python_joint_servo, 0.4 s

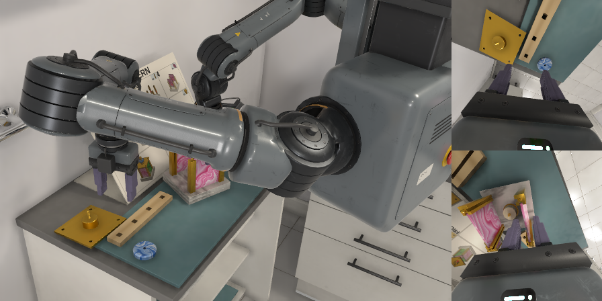R joints 111 1 -120 94 -60 19 101, 452 21 134, 0 0 -100, -99 15 0, 28. L joints 116 51 -124 112 -71 10 -92, 453 296 155, 0 0 -100, -86 -50 0, 60. Torso joints 604. Camera -307 769 824, 58 -62 -53, -71 -70 6
right.servo_j([1.935, 0.019, -2.091, 1.643, -1.040, 0.328, 1.767])
right.gripper.move(0.028)
left.servo_j([2.022, 0.884, -2.166, 1.947, -1.246, 0.177, -1.606])
left.gripper.move(0.060)
torso.move(0.604)

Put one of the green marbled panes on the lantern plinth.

right.servo_j([2.053, 0.079, -2.135, 1.675, -1.007, 0.422, 1.436])
left.servo_j([2.021, 0.884, -2.167, 1.947, -1.245, 0.175, -1.606])
torso.move(0.605)
